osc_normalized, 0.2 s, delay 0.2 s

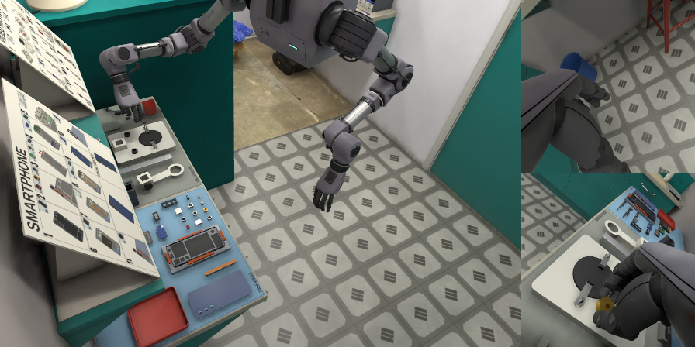R 427 -396 937, -1 -3 -100, 21 98 -3, 16, tips 15 30 124, 22 60 125, 5 62 125, -12 43 55, -28 40 51. L 82 305 826, -33 10 -94, -94 8 34, 96, tips 15 12 123, 26 -105 124, 5 -106 125, -16 -106 122, -40 -102 103. Base. Camera 899 721 1857, -50 -46 -73, -72 69 5

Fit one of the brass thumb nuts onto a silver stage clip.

[-0.034, 0.020, -0.088, 0.014, -0.005, 0.089, 0.97, 0.000, 0.000, 0.000, 0.000, 0.000, 0.000, 0.000, 0.000, 0.000, 0.000, 0.000, 0.000, 0.000, 0.000, 0.000, 0.000, 0.000, 0.000, 0.000, 0.000, 0.000, -1.00, 0.000, 0.000, 0.000, 0.000, 0.000, 0.000, 0.000, 0.000, 0.000, 0.000, 0.000, 0.000, 0.000, 0.000, 0.000, 0.000, 0.000, 0.000]
